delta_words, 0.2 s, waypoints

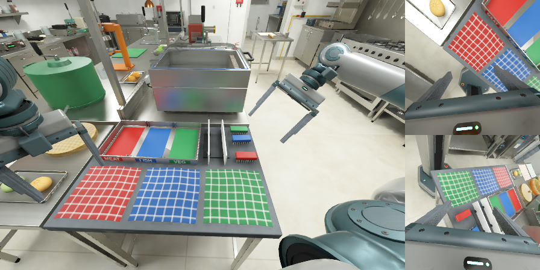R 223 329 422, -61 75 -27, -74 -40 54, 128. L -336 344 231, 0 100 0, 68 0 74, 128. Base. Camera 539, 0 66 75, 100 0 0

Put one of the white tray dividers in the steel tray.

R left 63 down 25 away 24 tipaway 1 ccw 7 tipright 2 L left 1 tipaway 0 B500500500
